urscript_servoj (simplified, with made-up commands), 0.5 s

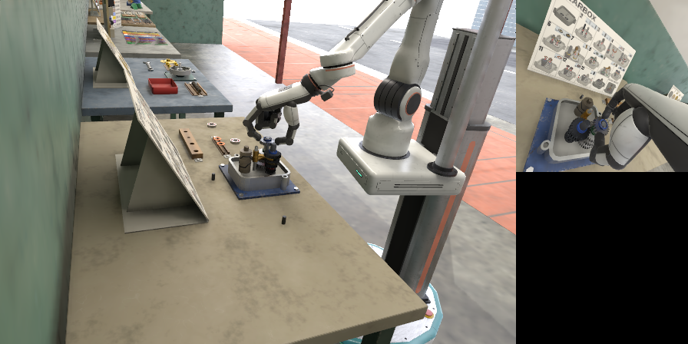R joints -27 -11 141 -73 39 82, 492 104 107, 9 -7 -99, 95 -29 11, 22, tips 24 37 155, 24 97 157, 9 64 89, -14 60 80, -31 59 72. Torso joints 463. Base. Camera 723 1123 534, -18 -87 -45, -98 16 9
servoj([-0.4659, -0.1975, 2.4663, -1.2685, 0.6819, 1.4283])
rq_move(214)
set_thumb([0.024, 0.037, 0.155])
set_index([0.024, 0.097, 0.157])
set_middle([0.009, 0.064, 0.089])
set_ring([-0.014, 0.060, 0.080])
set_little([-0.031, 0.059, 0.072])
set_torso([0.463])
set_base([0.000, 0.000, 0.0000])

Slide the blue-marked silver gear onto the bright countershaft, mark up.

servoj([-0.4636, -0.1546, 2.4878, -1.3532, 0.6480, 1.5474])
rq_move(241)
set_thumb([0.025, 0.055, 0.149])
set_index([0.027, 0.079, 0.150])
set_ring([-0.015, 0.060, 0.080])
